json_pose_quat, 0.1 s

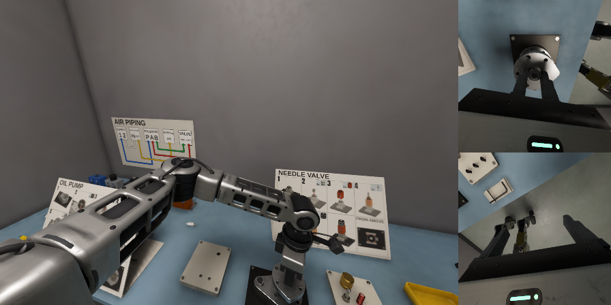R 329 -302 212, 0 0 -100, -2 -100 0, 110. L 450 43 110, 0 0 -100, -100 -2 0, 25. Base. Camera 121 46 562, 82 47 -33, 49 -87 0
{"right": {"position": [0.329, -0.302, 0.212], "rotation": [0.002, -1.000, 0.008, 0.000], "gripper": 0.110}, "left": {"position": [0.450, 0.043, 0.110], "rotation": [0.001, -0.713, 0.702, -0.002], "gripper": 0.025}, "base": [0.000, 0.000, 0.000]}

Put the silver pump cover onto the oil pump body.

{"left": {"position": [0.450, 0.043, 0.105], "gripper": 0.000}}
